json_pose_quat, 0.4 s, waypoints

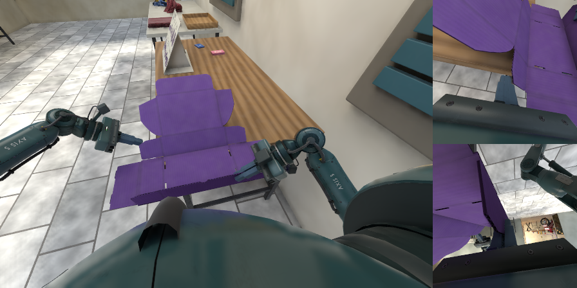R 320 -144 837, 6 79 -61, -100 2 -6, 3. L 550 160 823, 5 -75 -66, -100 -2 -6, 0. Base. Head -14 49. Camera 105 -19 1253, 64 -16 -75, -25 -97 0
{"right": {"position": [0.320, -0.144, 0.837], "rotation": [0.335, -0.638, 0.631, 0.288], "gripper": 0.003}, "left": {"position": [0.550, 0.160, 0.823], "rotation": [0.271, 0.642, -0.645, 0.313], "gripper": 0.000}, "base": [0.000, 0.000, 0.000], "head": [-0.251, 0.851]}

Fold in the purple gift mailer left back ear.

{"right": {"position": [0.320, -0.144, 0.836], "rotation": [0.335, -0.636, 0.632, 0.291], "gripper": 0.000}, "left": {"position": [0.505, 0.144, 0.821], "rotation": [0.234, 0.656, -0.649, 0.306]}}
